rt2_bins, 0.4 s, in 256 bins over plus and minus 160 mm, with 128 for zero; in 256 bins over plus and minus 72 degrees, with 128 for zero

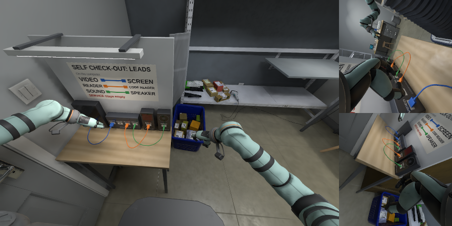R 408 -122 129, 12 -8 -99, 56 83 0, 15, tips 15 20 90, 14 58 92, 5 36 62. L 444 407 159, 39 -2 -92, 4 100 -1, 12, tips 14 -22 90, 14 -57 92, 5 -36 62. Base. Camera 86 8 654, 70 5 -71, 7 -100 0

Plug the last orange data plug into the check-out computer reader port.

1 128 128 128 128 128 128 209 128 128 128 128 128 128 128 128 128 128 128 128 128 128 128 217 128 128 128 128 128 128 128 128 128 128 128 128
